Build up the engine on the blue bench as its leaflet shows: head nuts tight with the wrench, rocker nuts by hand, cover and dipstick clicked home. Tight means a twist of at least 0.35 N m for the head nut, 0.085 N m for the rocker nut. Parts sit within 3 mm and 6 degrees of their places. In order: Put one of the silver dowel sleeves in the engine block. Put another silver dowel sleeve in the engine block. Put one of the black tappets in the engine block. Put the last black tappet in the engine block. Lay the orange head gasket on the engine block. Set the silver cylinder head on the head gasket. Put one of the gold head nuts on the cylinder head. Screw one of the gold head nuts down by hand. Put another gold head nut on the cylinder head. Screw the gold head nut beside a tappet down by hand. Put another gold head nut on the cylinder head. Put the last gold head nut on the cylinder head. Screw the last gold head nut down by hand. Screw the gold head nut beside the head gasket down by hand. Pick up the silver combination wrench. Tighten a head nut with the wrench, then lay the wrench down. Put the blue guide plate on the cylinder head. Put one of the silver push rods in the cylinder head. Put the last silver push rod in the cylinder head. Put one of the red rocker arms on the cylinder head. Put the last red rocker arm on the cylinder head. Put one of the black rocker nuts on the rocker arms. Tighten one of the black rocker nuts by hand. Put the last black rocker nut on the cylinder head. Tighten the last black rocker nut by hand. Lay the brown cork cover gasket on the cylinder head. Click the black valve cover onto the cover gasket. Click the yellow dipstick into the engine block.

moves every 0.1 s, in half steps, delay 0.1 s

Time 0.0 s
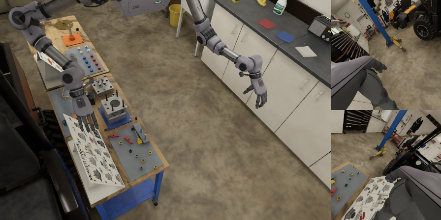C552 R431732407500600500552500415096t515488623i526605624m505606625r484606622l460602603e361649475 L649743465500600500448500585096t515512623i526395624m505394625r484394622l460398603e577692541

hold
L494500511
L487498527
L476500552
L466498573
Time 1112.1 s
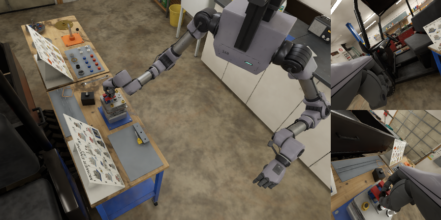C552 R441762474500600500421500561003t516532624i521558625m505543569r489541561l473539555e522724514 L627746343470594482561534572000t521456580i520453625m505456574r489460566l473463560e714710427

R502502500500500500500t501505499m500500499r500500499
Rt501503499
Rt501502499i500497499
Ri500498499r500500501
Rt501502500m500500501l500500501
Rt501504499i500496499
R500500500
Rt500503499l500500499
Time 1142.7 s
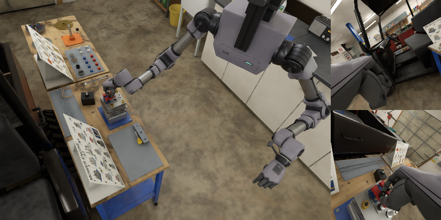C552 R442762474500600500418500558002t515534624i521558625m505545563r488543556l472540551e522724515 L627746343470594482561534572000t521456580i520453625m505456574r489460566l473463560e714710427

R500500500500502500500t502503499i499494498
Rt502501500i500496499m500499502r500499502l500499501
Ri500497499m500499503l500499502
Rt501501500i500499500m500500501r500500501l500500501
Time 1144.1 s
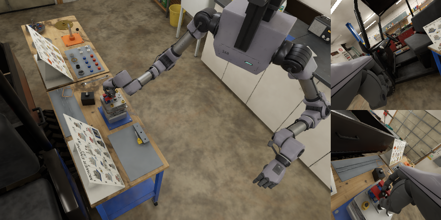C552 R442762474500600501421500561010t514529624i522564625m505544566r488542559l472539553e522724513 L627746343470594482561534572000t521456580i520453625m505456574r489460566l473463560e714710427

R498502500500466500500m500500506r500499505l500499504
R498502502500444498500m500499505r500499504l500499504
R498500502500428498500r500499503
R496498501498420500500r500499502l500499501
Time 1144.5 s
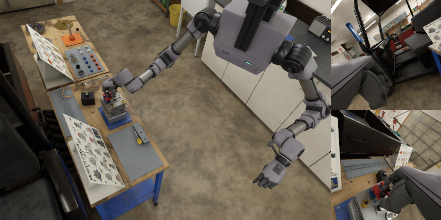C552 R441762474501600501409500542010t515529624i522565625m505544573r489541564l473538558e522723520 L627746343470594482561534572000t521456580i520453625m505456574r489460566l473463560e714710427

R496500499498416500500
R498500498498416500500
R498498498498416498500
R498498500498416498500
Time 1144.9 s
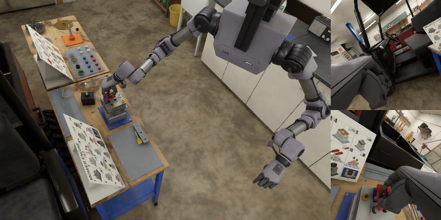C552 R441762474500600501401500485010t515529624i522565625m505543574r489540566l473538559e519715540 L627746343470594482561534572000t521456580i520453625m505456574r489460566l473463560e714710427

R498498498498416498500
R498500498498416498500
R498498498498418498500
R496498499498418498500
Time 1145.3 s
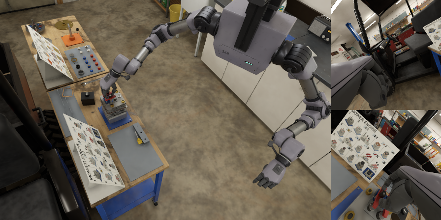C552 R441762474501600502426501432010t515529624i522565625m505543574r489540566l473537559e510700551 L627746343470594482561534572000t521456580i520453625m505456574r489460566l473463560e714710427

R496498499498418500500
R497498497498428500500
R499496496498448498500t500499500
R502498498500470498500t500503500i500496500
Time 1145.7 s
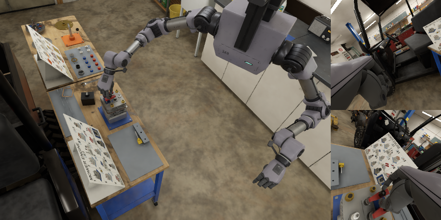C552 R440762473499600501473501404010t515529624i522565625m505543574r489540566l473537559e503693549 L627746343470594482561534572000t521456580i520453625m505456574r489460566l473463560e714710427

R500498500500488498500
Ri500495500
R500500500t500503500
R500500500500500500500t500501500i500498499
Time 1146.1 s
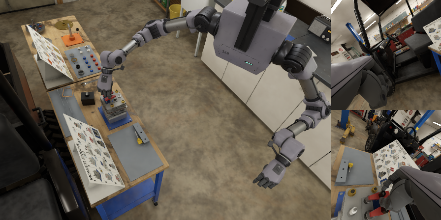C552 R440762473500600500487500401006t515531624i522561626m505543574r489540566l473537559e502693547 L627746343470594482561534572000t521456580i520453625m505456574r489460566l473463560e714710427

Rt500504499i499494498m500500499r500500498l500500499
Rt500506498i499492497m500500497r500500497l500500497
Rt500502499i500496499
R500500502500510500500m500500497r500500497
R500500502502524500500m500500497r500500497l500501498
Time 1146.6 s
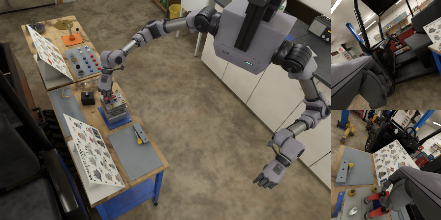C552 R440762473500600500487500401002t515534623i521559625m505544571r489540563l473537557e502693547 L627746343470594482561534572000t521456580i520453625m505456574r489460566l473463560e714710427

R500500502502540500500t501502500i500496499m500500497
R500500502500550500500t501503500i500495499m500500497r500501498l500501498
R500500502500556502500t501504499i499494498m500500497r500501498l500501498
R500502502500558502500t501505499i499492498r500501498
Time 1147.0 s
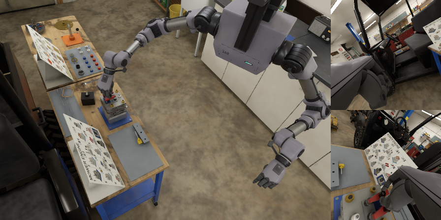C552 R440762473501600501463501407003t515533624i522559625m505544568r489540560l473538555e504693551 L627746343470594482561534572000t521456580i520453625m505456574r489460566l473463560e714710427

R502502502498560500500t501506498i499491496m500500497r500501498l500501498
R500500502498558500500t501508498i499491497m500501498r500501498l500501498
R502500502500560502500i499491496m500501498r500501498
R502500500500558502500t502508498r500501498
